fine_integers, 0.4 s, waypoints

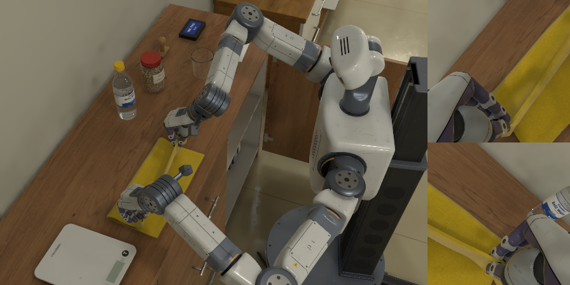R 534 48 872, 1 0 -100, 98 -20 1, 0, tips 17 40 125, 23 52 126, 8 49 127, -13 47 122, -28 49 109. L 577 311 877, 1 0 -100, -86 51 -1, 0, tips 15 -41 125, 21 -50 125, 5 -45 124, -12 -47 122, -27 -49 109. Base. Camera 279 1005 1987, 10 -65 -75, -99 -15 0
53364,4758,87248,24212,19835,131,0,1740,4036,12490,2286,5178,12616,778,4905,12665,-1255,4738,12185,-2770,4903,10919,57710,31117,87714,-15499,27221,-131,0,1534,-4125,12485,2106,-5000,12545,452,-4516,12424,-1217,-4692,12207,-2721,-4925,10929,0,0,0

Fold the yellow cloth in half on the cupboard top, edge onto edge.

50842,5391,83648,24240,19841,46,0,1938,7472,10646,1851,3018,11595,550,3767,12040,-1255,4817,12187,-2757,4985,10909,54961,31919,83714,-14682,27739,-10,0,1618,-5300,12067,2023,-4253,12252,463,-4382,12348,-1217,-4687,12207,-2710,-4924,10929,-47,16,-5
